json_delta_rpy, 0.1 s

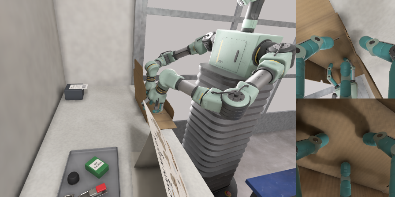R 425 -277 18, 0 4 -100, 11 99 3, 59, tips 0 -37 146, 33 19 147, -33 19 147. L 522 -44 107, 9 -46 -88, 99 8 6, 46, tips 0 32 147, 26 -14 146, -28 -16 146. Base. Camera 861 666 549, -37 -82 -44, -92 37 8

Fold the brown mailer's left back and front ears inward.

{"left": {"position": {"x": 6.8, "y": -1.1, "z": -4.8}, "rotation": {"roll": -1.9, "pitch": -2.1, "yaw": -2.5}, "grip": 0.27, "thumb": {"thumb_x": 0.0, "thumb_y": -1.5, "thumb_z": 0.0}, "index": {"index_x": -1.1, "index_y": 0.6, "index_z": 0.0}, "middle": {"middle_x": 1.1, "middle_y": 0.5, "middle_z": 0.0}}}
